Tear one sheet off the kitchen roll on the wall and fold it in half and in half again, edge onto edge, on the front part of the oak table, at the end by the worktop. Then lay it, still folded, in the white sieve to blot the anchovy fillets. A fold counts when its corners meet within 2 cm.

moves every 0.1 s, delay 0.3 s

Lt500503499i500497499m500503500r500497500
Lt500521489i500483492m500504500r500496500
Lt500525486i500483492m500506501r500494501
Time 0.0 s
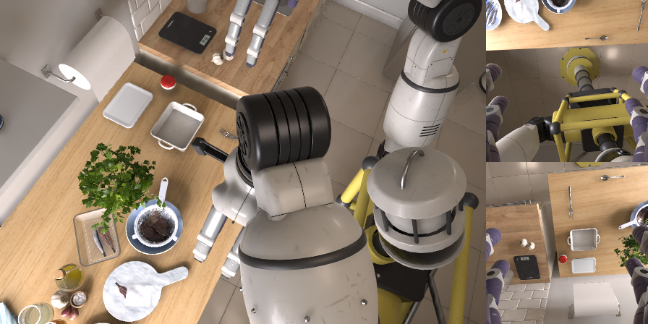C567 R531674416500600500451500413202t529383735i529616735m471616735r471384735e634647412 L519674294500600500549500587202t529617735i529383734m471383734r471617734e549647196

Lt500524485i500483491m500508501r500492501
Lt500518488i500484491m500508502r500492502
Lt500511492i500484490m500507501r500493501
Lt500507494i500484490m500507501r500493501
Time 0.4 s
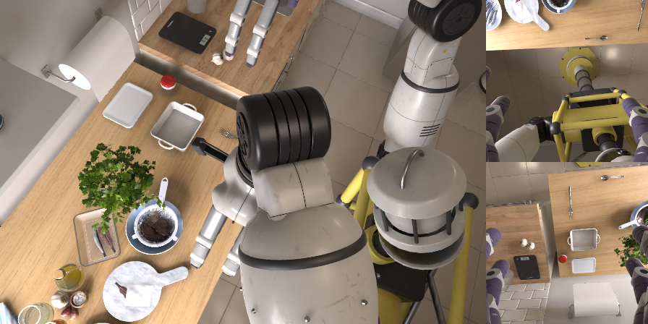C567 R531674416500600500451500413202t529383735i529616735m471616735r471384735e634647412 L519674294500600500549500587202t529636725i529370729m471388735r471612735e549647195

Lt500506495i500485489m500506500r500494500
Li500487489m500506500r500494500
Lm500506500r500494500
Lm500506500r500494500
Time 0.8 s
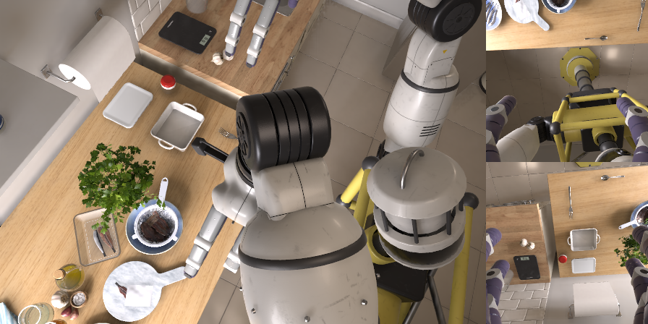C567 R531674416500600500451500413202t529383735i529616735m471616735r471384735e634647412 L519674294500600500549500587202t529654712i529350717m471398737r471602737e549647196

Li500498499m500506500r500494500
Lm500506500r500494500
Rt500501500i500499500m500499500r500501500 Lm500505499r500495499
R500506499t500512500i500488500m500488500r500512500e503502506 L499501501501500501500m500505499r500495499
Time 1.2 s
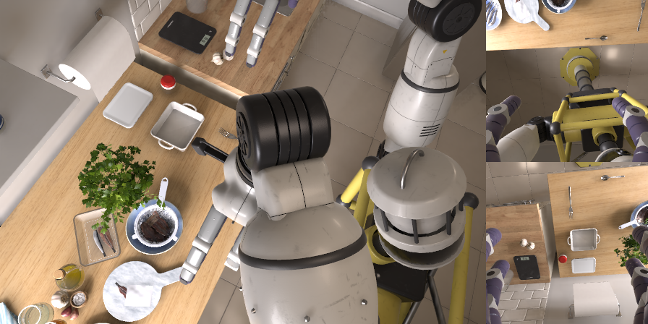C567 R531674416500600500451500413202t529383735i529616735m471616735r471384735e634647412 L519674294500600500549500587202t529659708i529337706m471407737r471593737e549647196

R500515498e506505516 L496503503503501503500m500505499r500495499
R499528498t500510499i500490499m500490499r500510499e509511529 L493506505505502506500m500506499r500494499
R498539497t500506499i500490499m500490499r500510499e509518542 L491509507508503509500m500505499r500495499
R499547496499499500500t500505500i500489500m500489500r500511500e506524551 L489510509510503511500
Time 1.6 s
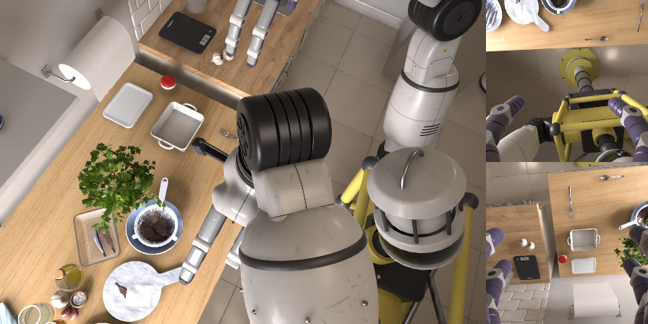C567 R531675416500600500451500413198t529388735i529612735m471612735r471388735e634648413 L519674294499600500549500587202t529659708i529336706m471413736r471587736e549647195

R499551494t500506500i500488500m500488500r500512500e502530554 L487511509511503512500e497505466
R499552495498499500500t500508500i500488500m500488500r500512500e497535553 L486512509512504512500e487511464
R499554495t500508500i500488500m500488500r500512500e498533546 L485513509513504513500e481516462
R498554495497498500500t500508500i500488500m500488500r500512500 L485513510513504512500e477519463
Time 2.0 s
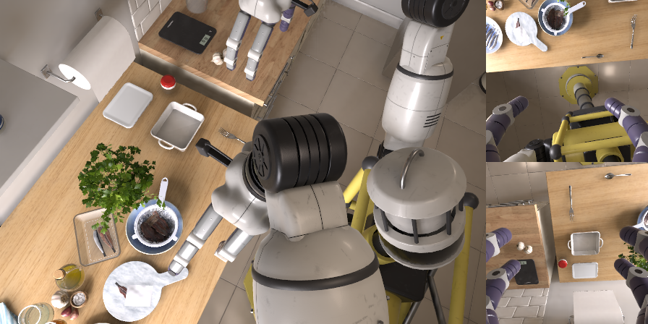C567 R530694414500600502452502412168t529401734i529594735m471594735r471406735e637654429 L513678298485598511552498585202t529659709i529336706m471420735r471580735e550648187

R499553494t500508500i500495500m500495500r500505500 L487512509513504512500e476521466
R499552494t500509500i500495500m500495500r500505500 L487512509513505512500e475523468
R498554494498499500500t500510500i500496500m500496500r500504500 L486513510513505512500e474525470
R498554495t500499500i500498500m500498500r500502500e496524525 L485514510512504512500e472527473
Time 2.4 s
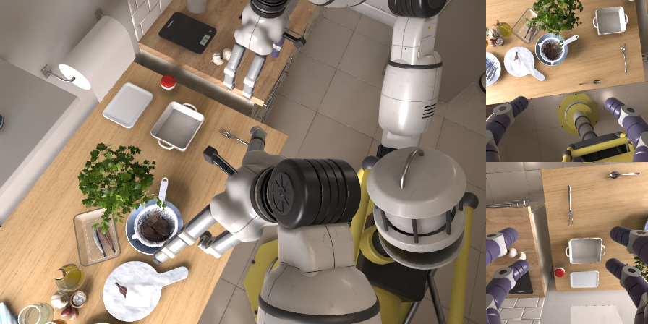C567 R530717412500600502453502412141t529412734i529579734m471579734r471421734e636666446 L506684303468591527557496582202t529659708i529336706m471420735r471580735e544653174

R499554495t500506501i500485500m500485500r500515500e493529528 L486514510512504512500e472529475
R499553496498499500500t500504500i500499500m500499500r500501500 L486514511512505512500e472530476
R499553495t500506500 L486514510512505512500e477528477
R499553493 L485514509512505512500
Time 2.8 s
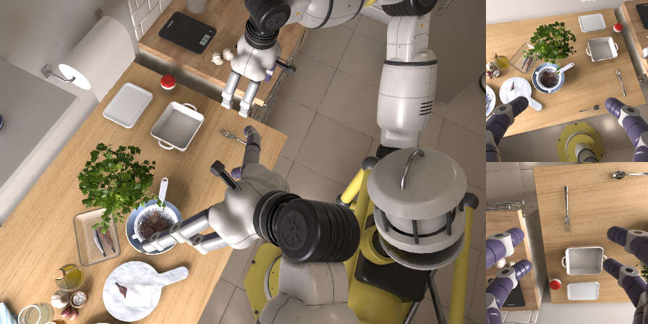C567 R529740409500600502454502411131t529419735i529575734m471575734r471425734e636673454 L499689308454577543563494578202t529659708i529336706m471420735r471580735e533662162

R499553495 L485514510512505512500
R499552495499499501500 L486514510512504512500
R499553495 L485516510512504512500
R499553495499499500500e491513508 L485515510512505512500
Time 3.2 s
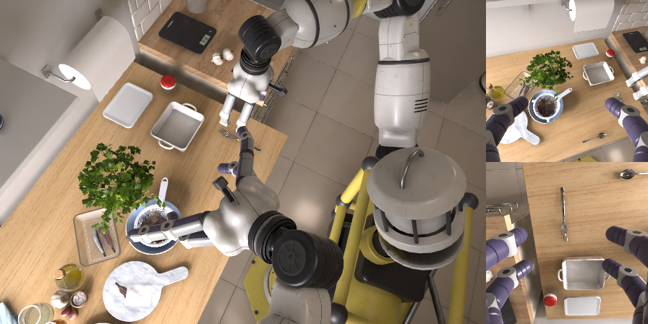C567 R529761406500600501455501411123t529425735i529574734m471574734r471426734e633681461 L493694313444562555568495573202t529659708i529336706m471420735r471580735e525673153

R498553495499499500500e489512507 L485515510511505512500
R499552495e488513507 L486515509511505512500
R499549496499499501500e489514507 L488514510510504511500
R499538496 L490511507508503509500
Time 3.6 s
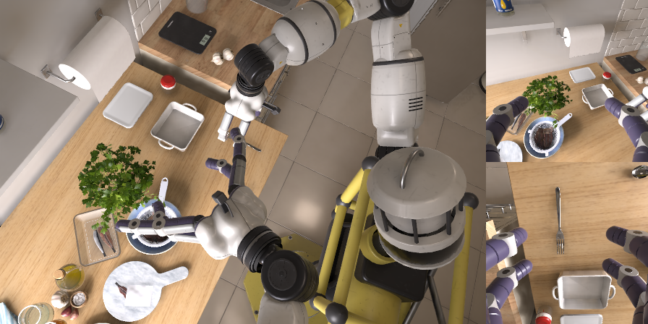C567 R529787404501600501456501410123t529425735i529574734m471574734r471425734e628687465 L485700318438539568573497568202t529659708i529336706m471420735r471580735e520681146

R500526497 L493508505506503506500
R500514499 L496504502504502503500
Le499503498
R500501500 L500500501
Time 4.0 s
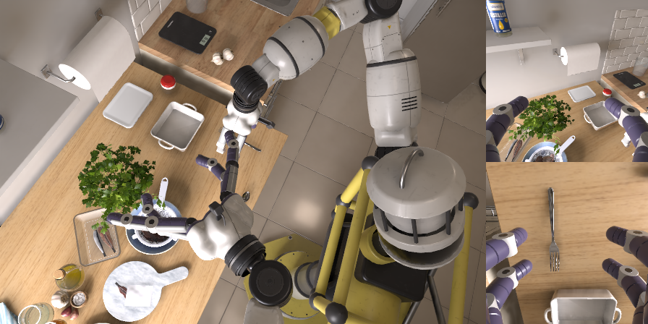C567 R528806402501600500457501410123t529425735i529574734m471574734r471425734e622692467 L480704322437521575576500565202t529659708i529336706m471420735r471580735e514690143

R500500500
hold
hold
R500511499
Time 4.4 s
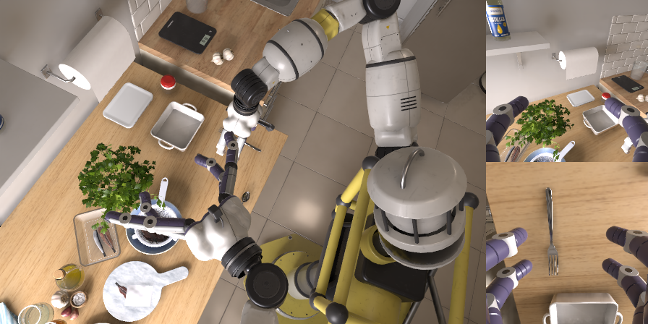C567 R528808402500600500457500410123t529425735i529574734m471574734r471425734e621694467 L479705323438518576577500563202t529659708i529336706m471420735r471580735e512693142

R499522498
R499527499
R499525499
R499519498
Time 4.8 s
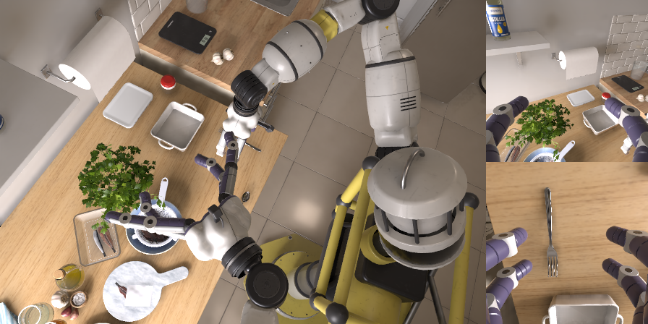C567 R528811401500600500457500410123t529425735i529574734m471574734r471425734e621694468 L479705323437518576577500564202t529659708i529336706m471420735r471580735e512693143

R499515497
R497508494e494498496
R496503490
R493500486
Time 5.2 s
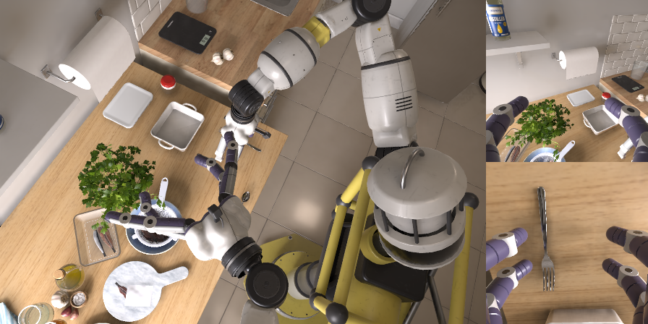C567 R527821400501600500457500410123t529425735i529574734m471574734r471425734e616698468 L479705323437518576577500564202t529659708i529336706m471420735r471580735e512693143

R492500484
R492500484
R492500485
R493500487
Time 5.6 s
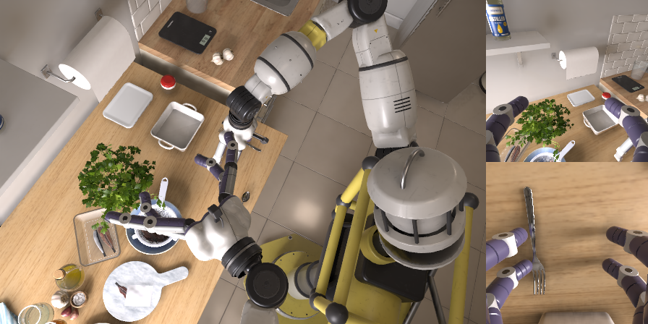C567 R526823396500600500457500410123t529425735i529574734m471574734r471425734e612697465 L479705323437518576577500564202t529659708i529336706m471420735r471580735e512693143

R493500488
R495500491
R498500494
R500497499
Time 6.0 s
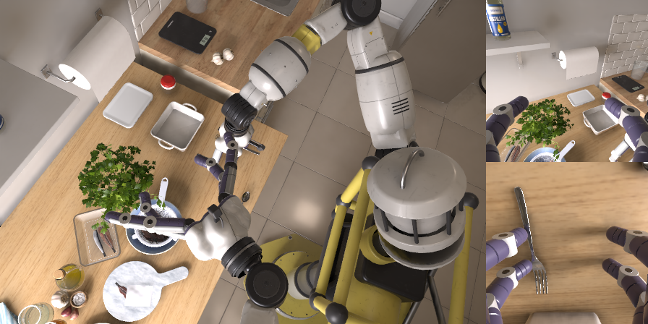C567 R522823389500600501457501410123t529425735i529574734m471574734r471425734e606695461 L479705323437518576577500564202t529659708i529336706m471420735r471580735e512693143

R501492502
R502483504
R502473505
R499465506
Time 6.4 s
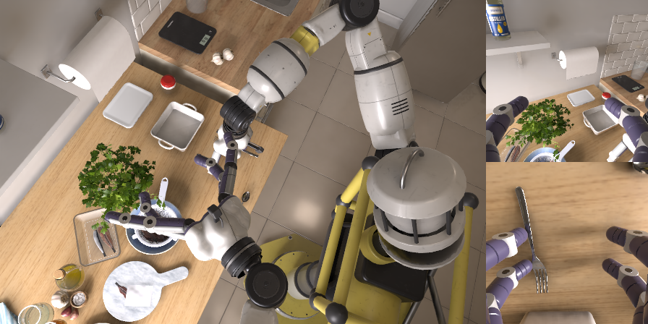C567 R521822387500600500457500410123t529425735i529574734m471574734r471425734e604695459 L479705323437518576577500564202t529659708i529336706m471420735r471580735e512693143

R495461507e511488496
R491456508501499500500e509486493
R490455508502497500500e507486493
R489461506504492502500
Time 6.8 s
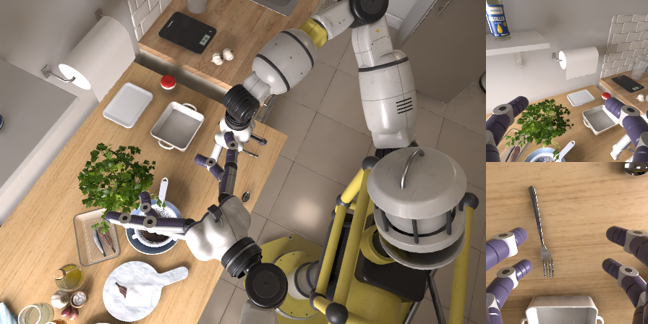C567 R521809390499600500457499410123t529425735i529574734m471574734r471425734e610692461 L479705323438518576577500563202t529659708i529336706m471420735r471580735e512693143

R490472503506487504500
R491484500508485506500
R492490499508485506500
R494492499507485506500
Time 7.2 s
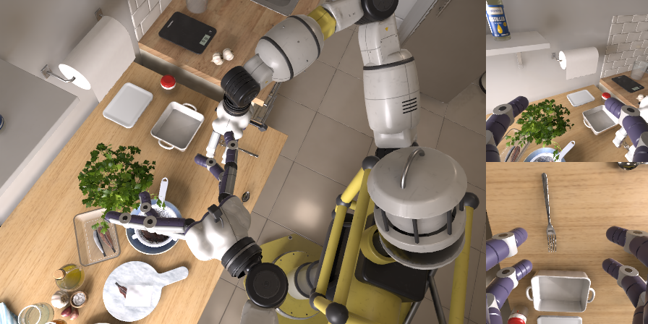C567 R518793393497600501462500407123t529425735i529575734m471574734r471425734e614687459 L479705323437518576577500564202t529659708i529336706m471420735r471580735e512693143

R494492499506487506500
R496494500504492504500
hold
hold
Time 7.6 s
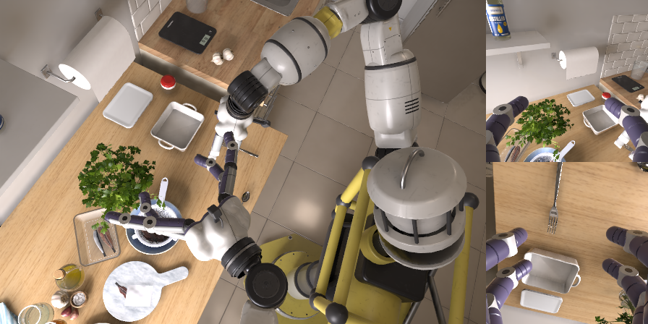C567 R514787393487599510485508401123t529425735i529575734m471574734r471425734e615684457 L479705323437518576577500564202t529659708i529336706m471420735r471580735e512693143

R500501500
R500500500500499501500
R498497499503494503500
R495494500505488505500
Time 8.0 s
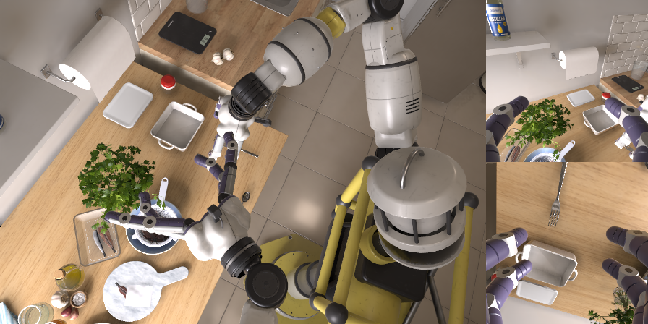C567 R512786393483598512491511401123t529425735i529575734m471574734r471425734e616684457 L479705323438518576577500564202t529659708i529336706m471420735r471580735e512693143

R494492499506485506500e509496500
R494491500507485507500e510497501
R494491499507485507500e510499503
R494492500506485506500e510501505
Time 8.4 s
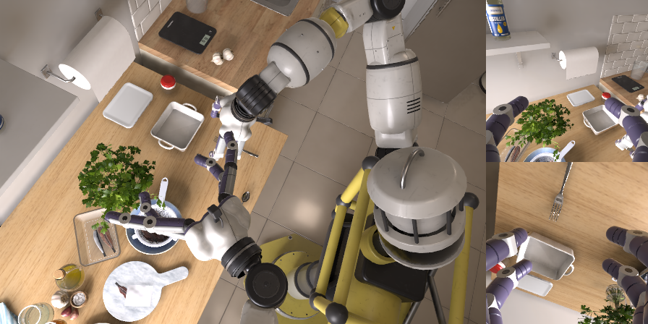C567 R511784393476596514503516401123t529425735i529575734m471574734r471425734e617684458 L479705323438518576577500564202t529659708i529336706m471420735r471580735e512693143

R494492500506485506500
R493491500506485507500
R494492500506486507500
R494492501506486507500
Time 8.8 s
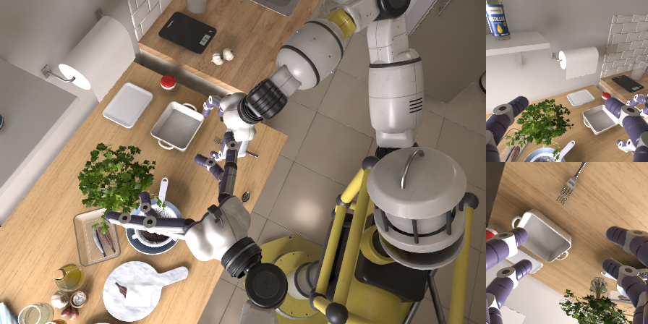C567 R507780393464592517524526407123t529425735i529575734m471574734r471425734e621683458 L479705323438518576577500563202t529659708i529336706m471420735r471580735e512693142

R494493500506485506500
R494492500506485506500
R494492501506485507500e515507509
R493492501506486507500e515508510
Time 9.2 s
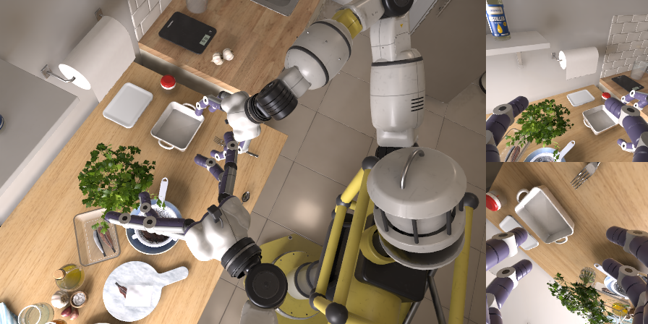C567 R504777392451586515541538417123t529425735i529575734m471574734r471425734e626685462 L479705323438518576577500563202t529659708i529336706m471420735r471580735e512693142

R494492501506485507500e514511512
R494493501506485506500
R493492501506485507500
R493492501505485507500
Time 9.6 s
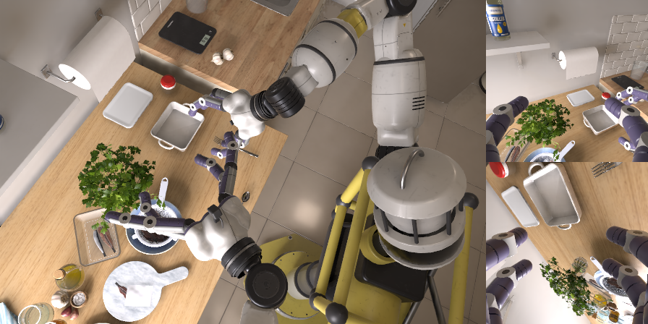C567 R501773392441580512553549431123t529425735i529575734m471574734r471425734e631688466 L479705323438518576577500563202t529659708i529336706m471420735r471580735e512693142

R493492502505486507500
R494492502506486506500
R493492501506485506500e515514511
R493492501505485507500
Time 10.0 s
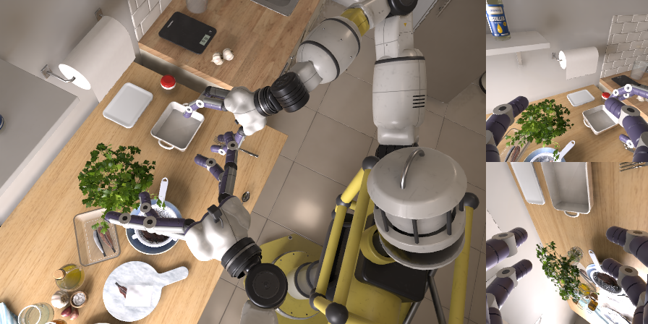C567 R497769392431573503562561452123t529425735i529575734m471574734r471425734e636694472 L479705323438518576577500563202t529659708i529336706m471420735r471580735e512693142

R493492501505485507500
R493493502506485507500
R493492502506485507500
R493492502505486507500e512517510
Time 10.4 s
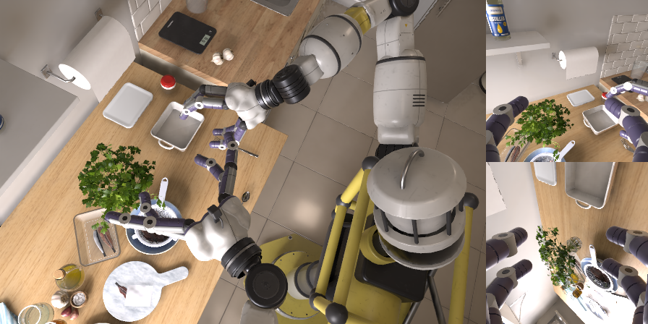C567 R494766392426567495565570470123t529425735i529575734m471574734r471425734e642700477 L479705323438518576577500563202t529659708i529336706m471420735r471580735e512693143

R492492503505486507500e511515509
R492492502505485506500e509515508
R493493502505485506500e508516508
R493492502505486506500
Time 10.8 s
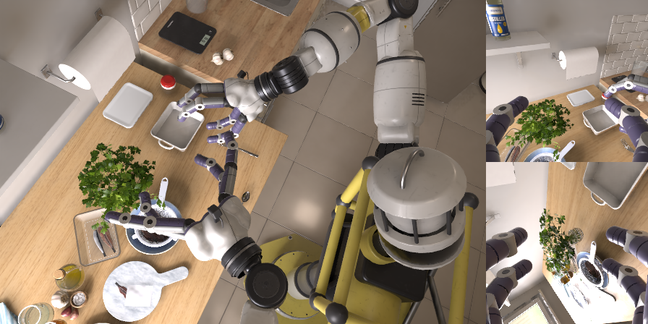C567 R490762392422560482561579495123t529425735i529575734m471575734r471425734e646708482 L479705323438518576577500563202t529659708i529336706m471420735r471580735e512693142

R493492502505487506500
R494494502504489505500
R496497501501494503500
hold
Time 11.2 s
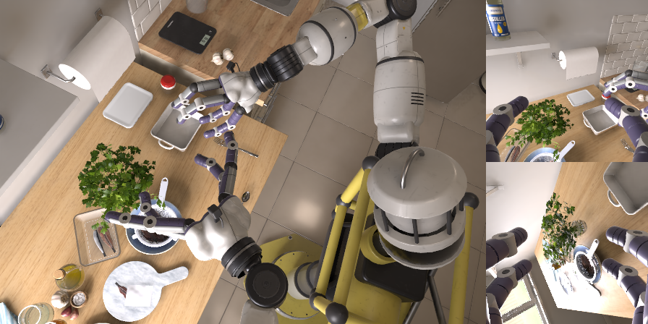C567 R487758392422555470553583516123t529425735i529575734m471574734r471425734e649713485 L479705323437518576577500564202t529659708i529336706m471420735r471580735e512693143

R500499500499500501500
hold
L500500500
hold
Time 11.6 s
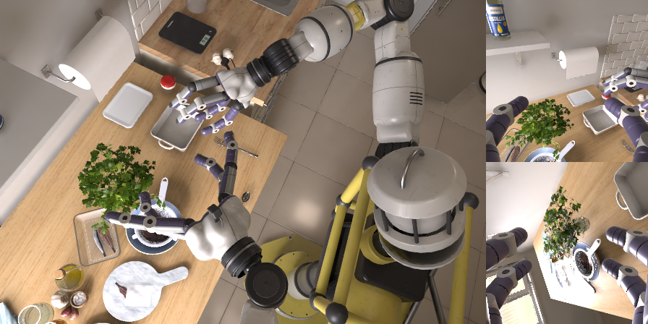C567 R486757392423553465549585522123t529425735i529575734m471574734r471425734e649717486 L479705323437518576577500564202t529659708i529336706m471420735r471580735e512693143

R500500499
R501500496500499500500
R501499492499497500500e500497499
R502498488498496501500e500496498
R502497485497495501500e500497499
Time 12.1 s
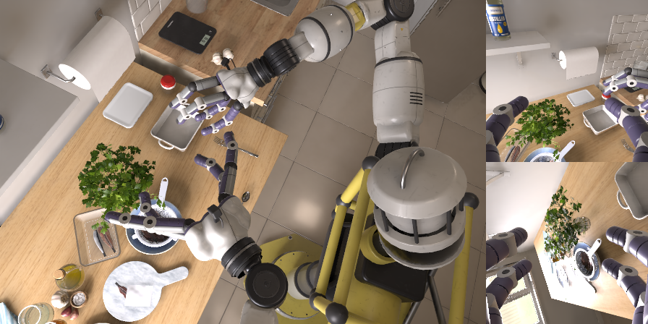C567 R486757392423553465548585522123t529425735i529575734m471574734r471425734e649717487 L479705323437518576577500564202t529659708i529336706m471420735r471580735e512693143

R503497482497494502500e499498499
R503495479496493502500e498498499
R503492477495493503500e498498499
R502490477494493504500e498498499
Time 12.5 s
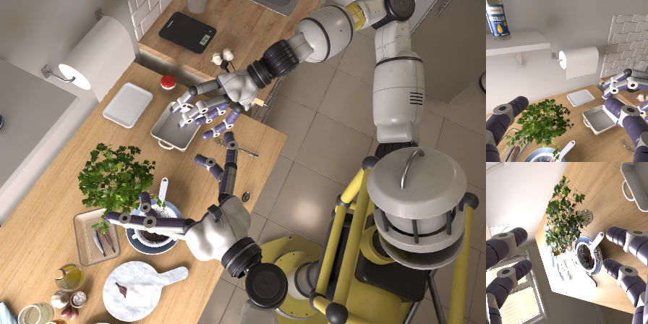C567 R487756387424551459546586522123t529425735i529575734m471574734r471425734e649716486 L479705323438518576577500564202t529659708i529336706m471420735r471580735e512693143

R501488476493492505500e497498499
R500485477493493506500e497499499
R499482480493495506500e497499499
R497480483492496507500e497499499
